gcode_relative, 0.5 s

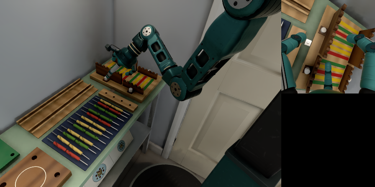R 526 44 113, 53 9 -84, 31 -95 10, 98, tips 0 -62 153, 47 27 153, -48 27 152. Base. Camera -108 453 653, 54 -50 -67, -60 -79 10

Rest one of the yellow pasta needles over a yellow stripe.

G91 G1 X-70.7 Y58.4 Z-32.1 A-5.1 B19.5 C0.5 S59.8
M100 (thumb) 0.0 14.0 0.0
M100 (index) -15.8 -8.5 0.1
M100 (middle) 15.3 -8.8 -0.1
